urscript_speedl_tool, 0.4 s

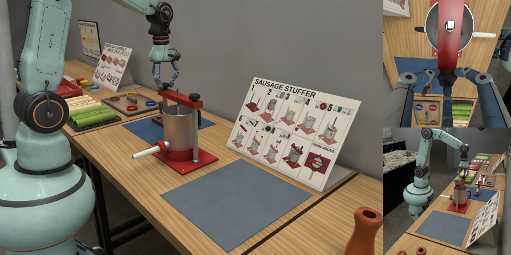R -112 301 1116, 0 100 0, -98 0 -19, 33, tips 0 -25 146, 21 12 146, -20 12 146. Base. Camera 566, -1 40 92, 100 3 0

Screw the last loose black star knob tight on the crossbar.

speedl(in_tool([0.001, -0.001, -0.002, -0.01, 0.01, 1.38]), a=5)
rq_move(222)
set_thumb([0.000, 0.000, 0.000])
set_index([0.000, 0.000, 0.000])
set_middle([0.000, 0.000, 0.000])
set_base([0.000, 0.000, 0.000])
